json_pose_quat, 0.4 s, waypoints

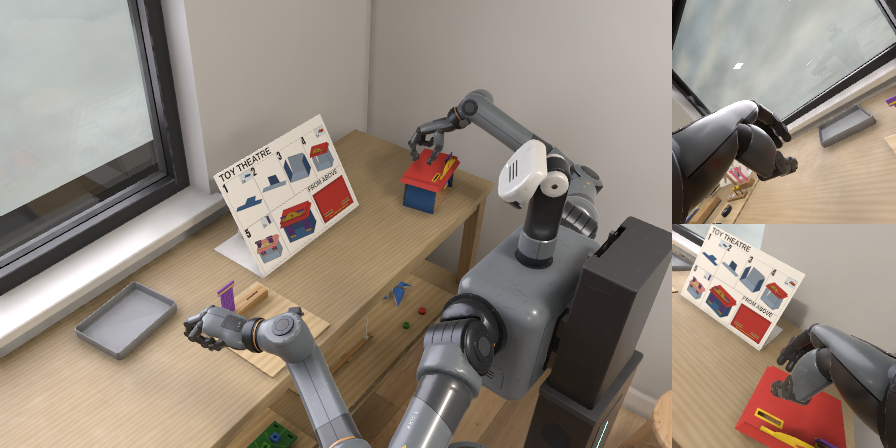R 603 -431 176, 1 29 -96, 96 27 9, 25, tips 17 26 124, 25 68 125, 6 68 124, -13 40 66. L 502 443 193, 54 23 -81, -75 -31 -58, 25, tips 17 -26 124, 25 -67 124, 6 -67 124, -13 -40 67. Base. Camera -314 947 1196, 53 -59 -61, -74 -67 0
{"right": {"position": [0.603, -0.431, 0.176], "rotation": [0.081, -0.592, -0.793, -0.119], "gripper": 0.025, "thumb": [0.017, 0.026, 0.124], "index": [0.025, 0.068, 0.125], "middle": [0.006, 0.068, 0.124], "ring": [-0.013, 0.040, 0.066]}, "left": {"position": [0.502, 0.443, 0.193], "rotation": [0.256, -0.791, 0.529, -0.169], "gripper": 0.025, "thumb": [0.017, -0.026, 0.124], "index": [0.025, -0.067, 0.124], "middle": [0.006, -0.067, 0.124], "ring": [-0.013, -0.040, 0.067]}, "base": [0.000, 0.000, 0.000]}

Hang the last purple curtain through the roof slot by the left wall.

{"right": {"position": [0.615, -0.280, 0.177], "rotation": [0.081, -0.607, -0.782, -0.119], "index": [0.026, 0.068, 0.125], "middle": [0.006, 0.067, 0.125], "ring": [-0.013, 0.041, 0.066]}, "left": {"position": [0.502, 0.444, 0.192], "index": [0.026, -0.067, 0.124], "ring": [-0.013, -0.040, 0.066]}, "base": [0.000, 0.000, -0.001]}
